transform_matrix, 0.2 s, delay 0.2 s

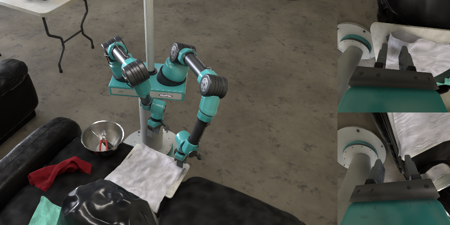R 320 67 611, 26 -15 -95, 82 -48 30, 50. L 503 262 579, 7 -3 -100, 91 -41 7, 30. Camera 1647 305 2057, -72 -8 -69, -12 99 1
right matrix: 0.502 0.824 0.261 0.320 0.865 -0.478 -0.153 0.067 -0.002 0.303 -0.953 0.611; gripper: 0.050
left matrix: 0.412 0.909 0.067 0.503 0.911 -0.410 -0.032 0.262 -0.002 0.075 -0.997 0.579; gripper: 0.030

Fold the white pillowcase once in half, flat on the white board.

left matrix: 0.411 0.909 0.066 0.503 0.912 -0.409 -0.034 0.262 -0.004 0.074 -0.997 0.587
